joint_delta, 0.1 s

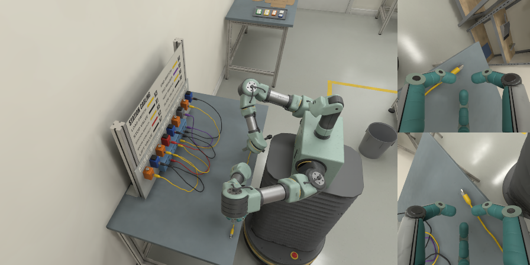R joints 112 -3 -122 128 137 -105 50, 315 -120 63, 12 -61 -78, -18 76 -62, 32, tips 0 -24 132, 21 12 133, -21 12 133. L joints 114 41 -135 139 129 -125 51, 317 369 74, -6 68 -73, -6 73 68, 32, tips 0 24 133, 21 -12 133, -20 -12 133. Torso joints 280. Base. Camera 265 911 1299, 23 -62 -75, -95 -31 -3

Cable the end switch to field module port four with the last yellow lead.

R475486461477497513536500i500500500m500500500 L425513511488453479531499t500500500i500500500m500500500 B500500500
